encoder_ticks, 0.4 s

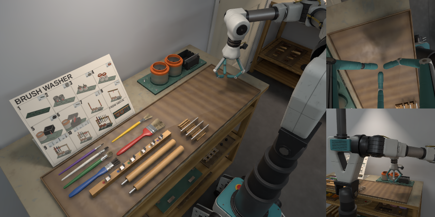R joints 75 58 -83 115 -101 87 102, 419 -203 81, 1 0 -100, -71 71 -1, 17, tips 0 -15 167, 13 7 167, -13 8 168. Torso joints 386. Base. Camera -28 704 851, 48 -50 -72, -71 -71 2
2907,2712,1100,3359,898,3042,3206,17,0,-15,167,13,7,167,-13,8,168,386,0,0,2048

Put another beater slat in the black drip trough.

2903,2713,1099,3367,897,3041,3212,17,0,-15,167,13,7,167,-13,7,167,386,0,0,2048
